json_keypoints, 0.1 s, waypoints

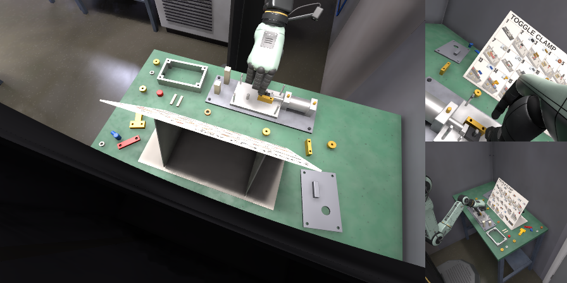R 487 141 904, 10 3 -99, 99 -3 10, 7, tips 19 38 149, 21 74 150, 8 52 89, -13 48 80. Base. Camera 918 136 1405, -37 -14 -92, -33 94 -1
{"arm": {"points": [475.3, 137.3, 1023.4, 474.0, 141.5, 902.7, 500.6, 140.7, 905.4], "thumb": [19.3, 37.5, 148.6], "index": [21.1, 74.3, 149.9], "middle": [7.8, 52.4, 89.4], "ring": [-13.3, 48.2, 79.6]}, "base": [0.0, 0.0, 0.000]}

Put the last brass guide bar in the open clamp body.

{"arm": {"points": [475.8, 136.9, 1034.3, 473.5, 141.2, 913.6, 500.0, 140.4, 916.0], "thumb": [19.7, 37.9, 148.6], "index": [21.6, 74.9, 149.9], "middle": [7.7, 52.2, 89.4], "ring": [-13.3, 48.9, 79.2]}, "base": [-0.8, 0.0, 0.000]}
